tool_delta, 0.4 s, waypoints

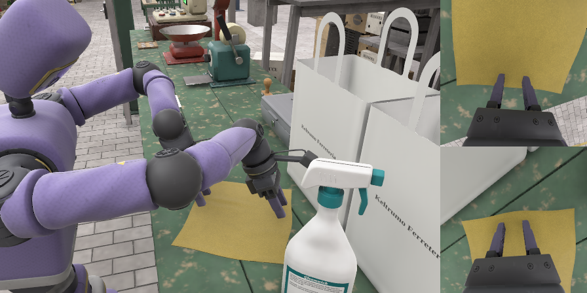R 117 470 579, 41 90 -11, -24 0 -97, 30. L -48 469 620, 35 93 -9, -24 0 -97, 30. Camera 509, -1 49 87, 100 2 0

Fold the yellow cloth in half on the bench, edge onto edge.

R487504525500500500493 L489502527500500499492
